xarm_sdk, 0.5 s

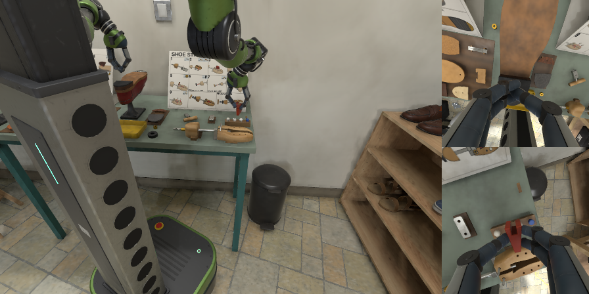R 508 -123 901, 11 -6 -99, 25 -96 9, 15, tips 0 -17 145, 12 16 147, -12 14 147. L 310 366 1027, 0 0 -100, 54 -84 0, 0, tips 0 0 142, 12 0 145, -12 -2 145. Base. Camera -292 -503 1265, 72 42 -56, 52 -86 2
right.set_servo_cartesian([508.5, -122.6, 900.8, 174.9, -5.2, 15.1])
right.set_gripper_position(98)
right.move_thumb(0.0, -16.6, 144.9)
right.move_index(11.5, 16.0, 147.1)
right.move_middle(-11.5, 14.0, 146.7)
left.set_servo_cartesian([310.3, 366.4, 1026.9, 180.0, 0.1, 32.5])
left.set_gripper_position(0)
left.move_thumb(0.0, 0.3, 142.3)
left.move_index(11.5, -0.5, 145.0)
left.move_middle(-11.5, -1.5, 144.6)
base.move(0.0, 0.0, 0.0)

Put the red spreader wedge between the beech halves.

right.set_servo_cartesian([480.3, -129.8, 898.5, 172.1, -5.5, 38.3])
right.set_gripper_position(4)
right.move_thumb(0.0, -4.4, 139.9)
right.move_index(11.5, 3.9, 143.0)
right.move_middle(-11.5, 4.5, 143.1)
left.set_gripper_position(4)
left.move_thumb(0.0, -19.2, 129.6)
left.move_index(11.5, 16.8, 135.2)
left.move_middle(-11.5, 14.9, 135.6)
base.move(0.0, -0.2, 0.0)
